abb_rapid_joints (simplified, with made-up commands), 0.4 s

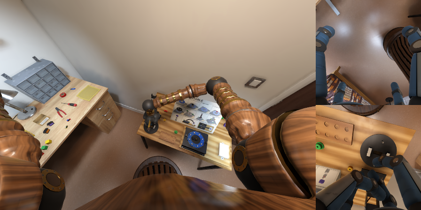R joints 26 69 -118 110 58 -78 64, 487 -20 133, 2 -9 -100, 87 49 -3, 0, tips 0 33 126, 27 0 179, 0 11 169, -28 0 179. L joints 40 89 94 130 -87 -89 -9, 0 673 421, 0 -1 -100, 95 -32 1, 195, tips 0 110 179, 110 0 179, 0 -110 179, -110 0 179. Torso joints 517. Base. Camera 106 -6 988, 54 -7 -84, -13 -99 0
T_ROB_R: MoveAbsJ [26.2,68.8,-117.7,109.5,58.5,-78.2,64.0], v10, fine, tool0;
T_ROB_R: g_MoveTo 0.0;
T_ROB_R: Set_thumb [0.0,32.8,125.6];
T_ROB_R: Set_index [27.1,0.3,178.9];
T_ROB_R: Set_middle [-0.2,11.3,169.2];
T_ROB_R: Set_ring [-27.8,0.1,179.1];
T_ROB_L: MoveAbsJ [40.4,88.5,93.6,129.8,-86.8,-88.7,-9.0], v10, fine, tool0;
T_ROB_L: g_MoveTo 195.4;
T_ROB_L: Set_thumb [0.0,109.8,178.8];
T_ROB_L: Set_index [109.9,0.0,178.8];
T_ROB_L: Set_middle [0.0,-109.8,178.8];
T_ROB_L: Set_ring [-109.8,0.0,178.8];
Set_torso [516.6];
Set_base [0.0,0.0,0.0];

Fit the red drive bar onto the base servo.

T_ROB_R: MoveAbsJ [36.3,75.6,-118.4,111.2,65.6,-77.2,51.6], v300, fine, tool0;
T_ROB_R: Set_thumb [0.0,33.7,121.2];
T_ROB_R: Set_index [26.8,0.3,178.9];
T_ROB_R: Set_middle [-0.2,-6.5,155.2];
T_ROB_R: Set_ring [-27.4,0.1,178.9];
T_ROB_L: MoveAbsJ [40.4,88.5,93.7,129.6,-86.7,-88.6,-8.9], v10, fine, tool0;
Set_base [-0.1,0.1,0.0];
